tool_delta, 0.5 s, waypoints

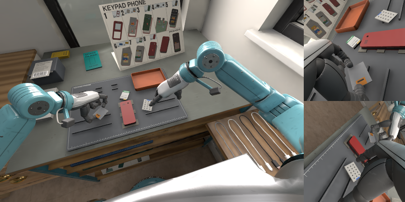R 53 408 292, -5 98 18, -96 0 -28, 72, tips 15 -12 123, 16 106 124, 6 43 74. L -208 441 256, 11 99 -5, -43 0 -90, 25, tips 17 -20 106, 17 -75 108, 6 -45 63. Base. Camera 479, 0 81 58, 100 0 0

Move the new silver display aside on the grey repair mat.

R500500500500500500499t500500500i500500500m500500501 L434486496515513426485t500494498i501505498m500500500
